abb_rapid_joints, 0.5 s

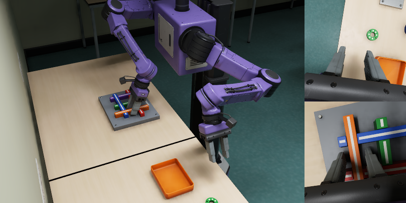R joints 106 -15 62 102 55 77 96, 345 133 39, 38 2 -93, 7 -100 1, 42. L joints 116 147 76 131 7 122 32, 171 630 134, -3 42 -91, 100 7 0, 42. Torso joints 676. Base. Camera 633 1354 936, -25 -79 -57, -95 32 -3
T_ROB_R: MoveAbsJ [106.0,-15.1,62.3,102.2,55.4,77.0,96.3], vmax, fine, tool0;
T_ROB_R: g_MoveTo 41.8;
T_ROB_L: MoveAbsJ [115.9,146.5,76.2,130.8,7.4,122.2,31.5], vmax, fine, tool0;
T_ROB_L: g_MoveTo 42.0;
Set_torso [676.0];
Set_base [0.0,0.0,0.0];

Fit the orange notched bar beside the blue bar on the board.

T_ROB_R: MoveAbsJ [115.2,-8.1,70.4,111.3,61.2,82.0,92.8], vmax, fine, tool0;
T_ROB_R: g_MoveTo 81.8;
T_ROB_L: MoveAbsJ [115.9,146.6,76.2,130.8,7.4,122.2,31.5], vmax, fine, tool0;
